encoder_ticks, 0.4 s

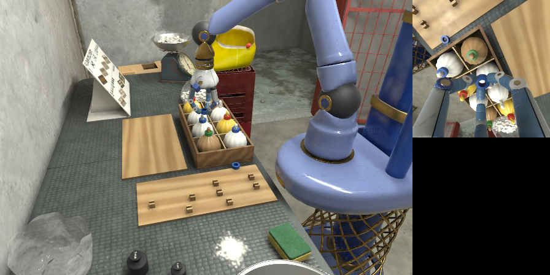R joints 78 24 55 111 -23 57 46, 404 -219 180, 0 0 -100, 52 -85 0, 20, tips 0 -17 145, 18 10 146, -15 8 146. Torso joints 456. Base. Camera 591 661 632, -18 -83 -53, -98 22 -1
2932,2317,2675,3306,1790,2702,2572,20,0,-17,145,18,10,146,-15,8,146,456,0,0,2048

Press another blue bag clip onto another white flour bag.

2949,2419,2618,3138,1736,2782,2470,5,0,-8,141,4,2,139,-3,2,139,456,0,0,2048
